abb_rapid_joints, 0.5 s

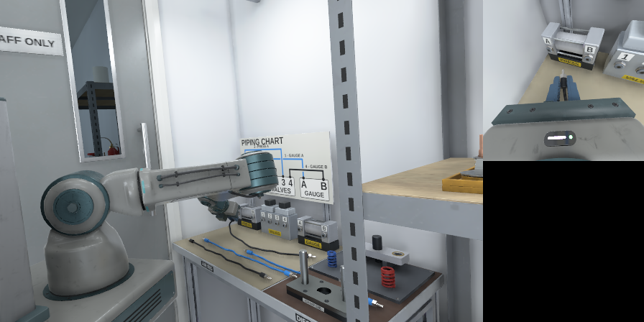R joints 56 87 74 108 -147 54 -92, 718 -72 68, 79 -7 -61, -14 -99 -8, 13. Torso joints 541. Base. Camera -398 -489 389, 95 31 -8, 30 -95 -8
MoveAbsJ [56.3,87.2,74.4,107.6,-146.8,53.7,-92.2], vmax, fine, tool0;
g_MoveTo 12.9;
Set_torso [540.7];
Set_base [0.0,0.0,0.0];

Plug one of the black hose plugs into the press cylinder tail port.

MoveAbsJ [49.2,90.2,76.7,102.8,-147.9,78.0,-74.9], vmax, fine, tool0;
g_MoveTo 0.3;
Set_torso [537.9];
Set_base [-0.1,0.0,0.0];
